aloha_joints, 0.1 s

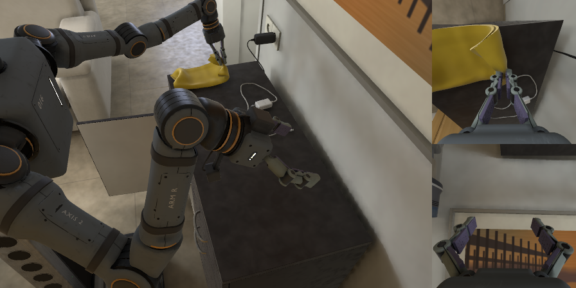R joints 47 29 119 30 -104 14, 598 -298 1265, 85 0 -53, -1 100 -1, 106. L joints 61 33 34 28 -89 -118, 645 509 952, 24 -12 -96, 97 -1 25, 6. Torso joints 724. Camera 388 -619 1671, 13 67 -73, 98 -21 -1
[1.071, 0.582, 0.586, 0.495, -1.556, -2.058, 0.06, 0.829, 0.508, 2.070, 0.519, -1.822, 0.236, 1.00, 0.724]

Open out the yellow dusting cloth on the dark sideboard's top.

[0.982, 0.534, 0.644, 0.429, -1.389, -2.026, 0.05, 0.828, 0.511, 2.070, 0.522, -1.820, 0.238, 1.00, 0.724]
